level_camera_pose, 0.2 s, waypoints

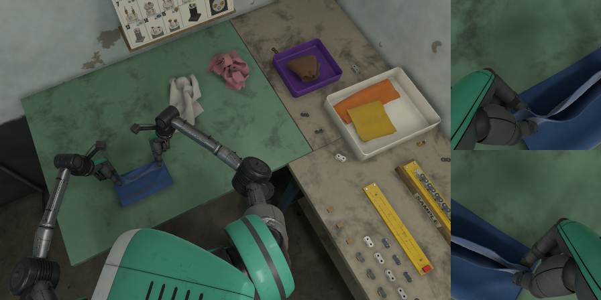R -247 1183 456, 1 72 -69, -47 61 63, 0, tips 15 37 125, 16 53 126, 6 45 63, -10 43 56, -22 42 51. L -382 1183 383, 54 73 -42, 23 -61 -76, 0, tips 14 -38 126, 17 -53 126, 6 -45 63, -10 -43 56, -22 -42 51. Base. Camera 2042, 0 92 39, 100 0 0
R438796364501572431453561563000t500500500i500500500m500500500r500500500l500500500 L405796346554573458523439424000t500500500i500500500m500500500r500500500l500500500 B500500500

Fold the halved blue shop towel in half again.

R438797365501572431454562564000t501516494i503485494m500499502l501499501 L404797347555572457523438425000t502483495i502517494m500500502r500501501
